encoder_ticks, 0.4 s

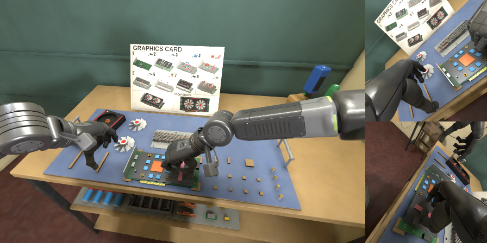R joints 111 16 -118 99 115 -28 -23, 425 75 39, 0 0 -100, 0 100 0, 7, tips 18 31 107, 18 63 108, 7 43 74, -10 40 66, -21 39 60. L joints 91 83 -79 136 65 -69 50, 410 291 122, 0 0 -100, -99 13 0, 68, tips 16 0 123, 18 -99 125, 4 -66 117, -12 -51 107, -21 -40 87. Torso joints 205. Base. Camera 146 15 516, 73 12 -68, 14 -99 -2
3310,2225,701,3174,3362,1725,1782,7,18,31,107,18,63,108,7,43,74,-10,40,66,-21,39,60,3088,2988,1149,3590,2791,1267,2616,68,16,0,123,18,-99,125,4,-66,117,-12,-51,107,-21,-40,87,205,0,0,2048

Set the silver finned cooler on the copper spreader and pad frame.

3310,2225,700,3174,3362,1725,1783,7,18,31,107,18,63,108,7,43,74,-10,40,65,-21,39,60,3088,2988,1149,3590,2791,1267,2616,96,15,12,123,21,-105,124,4,-107,125,-13,-105,121,-28,-100,105,205,0,0,2048
